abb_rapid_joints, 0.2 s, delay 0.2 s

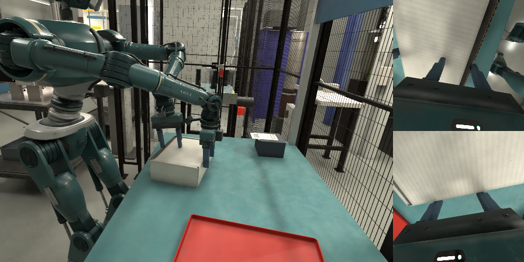R joints 85 0 -115 42 105 -68 -139, 595 -39 65, 4 1 -100, 1 100 1, 80. L joints 92 10 -114 95 79 -66 -1, 438 -7 83, 17 0 -99, -99 0 -17, 61. Torso joints 432. Base. Camera 720 -799 442, -21 92 -34, 97 24 5
T_ROB_R: MoveAbsJ [85.0,-0.4,-115.1,41.6,104.7,-68.0,-138.7], vmax, fine, tool0;
T_ROB_R: g_MoveTo 80.2;
T_ROB_L: MoveAbsJ [92.2,9.7,-114.3,95.0,79.5,-65.6,-0.7], vmax, fine, tool0;
T_ROB_L: g_MoveTo 60.9;
Set_torso [431.8];
Set_base [0.0,0.0,0.0];

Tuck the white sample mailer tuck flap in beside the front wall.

T_ROB_R: MoveAbsJ [87.2,0.1,-113.7,42.5,104.9,-70.4,-138.6], vmax, fine, tool0;
T_ROB_L: MoveAbsJ [94.6,10.4,-114.1,100.3,76.1,-66.8,4.7], vmax, fine, tool0;
T_ROB_L: g_MoveTo 60.3;
Set_base [0.2,-0.2,0.0];
